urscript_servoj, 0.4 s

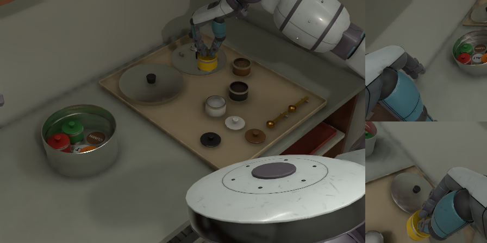R joints -6 85 63 98 92 -74 -4, 630 -660 168, 0 0 -100, 99 14 0, 4, tips 22 44 153, 30 65 155, 6 71 154. L joints 117 24 -46 92 71 -95 13, 806 6 264, 0 1 -100, -71 70 0, 119, tips 21 14 152, 30 -130 154, 6 -130 154. Torso joints 282. Base. Camera 23 497 1047, 38 -64 -66, -86 -51 0
servoj([-0.1009, 1.4840, 1.0961, 1.7159, 1.5993, -1.2919, -0.0667]) # right
rq_move(247) # right
set_thumb([0.022, 0.044, 0.153]) # right
set_index([0.030, 0.065, 0.155]) # right
set_middle([0.006, 0.071, 0.154]) # right
servoj([2.0483, 0.4210, -0.8034, 1.6042, 1.2412, -1.6510, 0.2182]) # left
rq_move(0) # left
set_thumb([0.021, 0.014, 0.152]) # left
set_index([0.030, -0.130, 0.154]) # left
set_middle([0.006, -0.130, 0.154]) # left
set_torso([0.282])
set_base([0.000, 0.000, 0.0000])

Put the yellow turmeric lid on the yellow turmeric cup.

servoj([-0.1043, 1.5606, 1.0470, 1.8366, 1.5329, -1.2387, 0.1782]) # right
rq_move(255) # right
set_thumb([0.022, 0.056, 0.149]) # right
set_index([0.029, 0.061, 0.153]) # right
set_middle([0.006, 0.065, 0.152]) # right
set_base([0.000, 0.000, -0.0001])
